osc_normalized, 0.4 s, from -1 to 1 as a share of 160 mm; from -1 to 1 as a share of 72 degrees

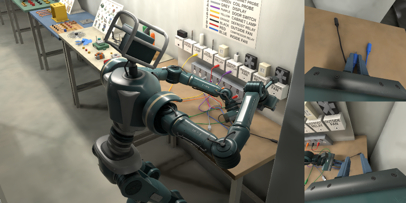R 475 -380 248, 69 15 -71, 22 -98 0, 30. L 494 -243 16, -4 -70 -71, -100 5 0, 12. Base. Camera -543 -1132 1021, 43 73 -53, 85 -52 -4

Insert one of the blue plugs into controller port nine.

[0.000, 0.000, 0.000, 0.000, 0.000, 0.000, 0.45, -0.001, -0.005, 0.201, 0.000, 0.000, 0.000, 1.00, 0.000, 0.000, 0.000]
